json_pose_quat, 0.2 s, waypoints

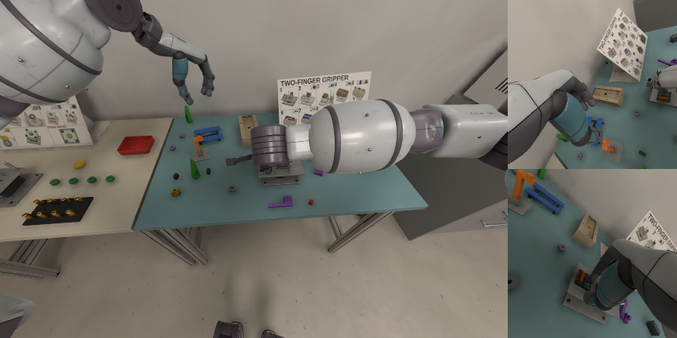R 608 39 91, 10 -16 -98, 98 20 7, 16, tips 21 33 153, 23 83 155, 9 54 91. L 677 280 299, -1 0 -100, -90 43 1, 50, tips 21 -22 153, 30 -93 154, 6 -93 154. Base. Head 11 51. Camera 202 14 561, 62 12 -77, 18 -98 0
{"right": {"position": [0.608, 0.039, 0.091], "rotation": [0.090, 0.631, 0.770, -0.032], "gripper": 0.016, "thumb": [0.021, 0.033, 0.153], "index": [0.023, 0.083, 0.155], "middle": [0.009, 0.054, 0.091]}, "left": {"position": [0.677, 0.280, 0.299], "rotation": [0.002, 0.532, -0.847, -0.003], "gripper": 0.050, "thumb": [0.021, -0.022, 0.153], "index": [0.030, -0.093, 0.154], "middle": [0.006, -0.093, 0.154]}, "base": [0.000, 0.000, 0.000], "head": [0.185, 0.885]}

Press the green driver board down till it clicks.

{"right": {"position": [0.608, 0.039, 0.085], "rotation": [0.090, 0.631, 0.770, -0.034], "thumb": [0.021, 0.033, 0.154], "middle": [0.009, 0.054, 0.092]}, "left": {"position": [0.678, 0.280, 0.299], "middle": [0.006, -0.094, 0.154]}}
